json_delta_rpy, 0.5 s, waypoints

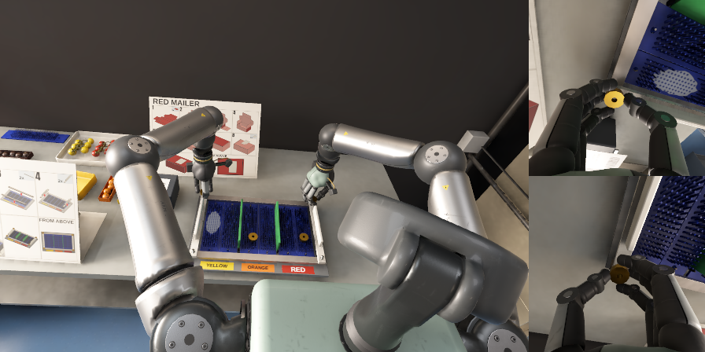R 634 -87 48, -2 -1 -100, -36 93 0, 23, tips 0 -17 144, 23 10 144, 0 24 148, -23 4 142. L 627 309 47, -3 0 -100, -97 -26 3, 23, tips 0 17 144, 23 -9 144, 0 -23 147, -23 -10 144. Base. Camera -81 181 806, 73 -8 -68, 0 -99 11

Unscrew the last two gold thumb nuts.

{"right": {"position": {"x": 0.1, "y": 3.3, "z": 2.8}, "rotation": {"roll": 0.3, "pitch": -0.1, "yaw": -5.2}, "grip": 0.21, "thumb": {"thumb_x": 0.0, "thumb_y": -2.6, "thumb_z": 0.4}, "index": {"index_x": 0.0, "index_y": 1.8, "index_z": 0.0}, "middle": {"middle_x": 0.0, "middle_y": 1.0, "middle_z": 0.0}, "ring": {"ring_x": 0.0, "ring_y": 1.7, "ring_z": 1.1}}, "left": {"position": {"x": 3.0, "y": 0.4, "z": 2.5}, "rotation": {"roll": 0.1, "pitch": 0.0, "yaw": -5.3}, "grip": 0.20, "thumb": {"thumb_x": 0.0, "thumb_y": 1.1, "thumb_z": 0.0}, "index": {"index_x": 0.0, "index_y": -1.1, "index_z": 0.0}, "middle": {"middle_x": 0.0, "middle_y": -1.1, "middle_z": 0.0}, "ring": {"ring_x": 0.0, "ring_y": -1.3, "ring_z": 0.1}}, "base": {"forward": -0.1, "left": 0.0, "turn_left": 0.0}}
